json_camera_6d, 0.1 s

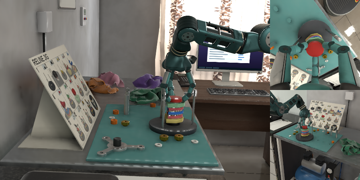R 137 21 1150, -3 97 23, 24 23 -94, 49, tips 0 -33 152, 28 16 152, -28 16 152. Base. Camera 400, 3 -97 -23
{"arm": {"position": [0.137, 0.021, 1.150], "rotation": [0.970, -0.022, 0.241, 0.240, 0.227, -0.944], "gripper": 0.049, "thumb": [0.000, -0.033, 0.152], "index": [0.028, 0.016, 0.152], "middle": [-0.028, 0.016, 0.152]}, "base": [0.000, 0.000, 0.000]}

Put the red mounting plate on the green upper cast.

{"arm": {"position": [0.137, 0.024, 1.151], "rotation": [0.970, -0.022, 0.242, 0.240, 0.227, -0.944], "gripper": 0.034, "thumb": [0.000, -0.025, 0.150], "index": [0.018, 0.010, 0.149], "middle": [-0.019, 0.009, 0.149]}, "base": [0.000, 0.000, 0.000]}
